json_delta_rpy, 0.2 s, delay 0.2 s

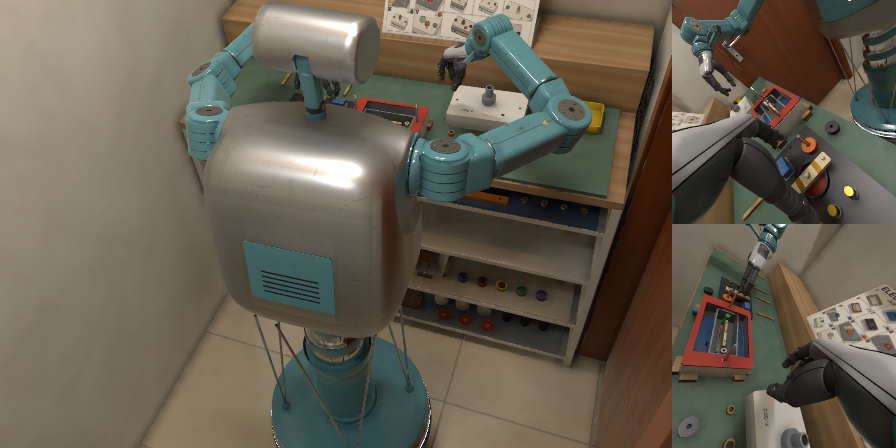R 578 -165 967, 0 0 -100, 67 74 0, 22, tips 23 42 124, 21 97 125, 4 61 125. L 579 227 892, 0 0 -100, 15 99 0, 96, tips 15 12 123, 22 -105 124, 4 -106 126. Base. Camera -765 -413 1984, 60 29 -74, 32 -94 -10

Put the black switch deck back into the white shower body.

{"right": {"grip": 0.22}, "left": {"position": {"x": -1.0, "y": 0.5, "z": -4.8}, "rotation": {"roll": -0.5, "pitch": 0.0, "yaw": -0.5}, "grip": 0.87, "thumb": {"thumb_x": 0.0, "thumb_y": -10.2, "thumb_z": 0.1}, "index": {"index_x": 0.0, "index_y": 11.3, "index_z": 0.1}, "middle": {"middle_x": 0.0, "middle_y": 10.2, "middle_z": 0.0}}}
